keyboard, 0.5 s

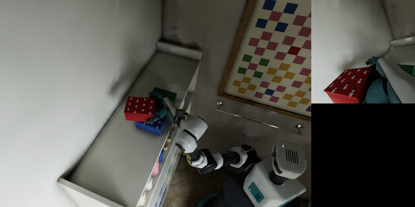R -21 707 586, -90 41 13, 5 -22 98, 96, tips 8 -11 122, 21 118 117, 3 94 125, -14 89 122, -28 93 108. Camera 2274, 1 75 66, 100 -1 0

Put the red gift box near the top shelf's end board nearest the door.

> a47 f39 s88 i1 q5 x9
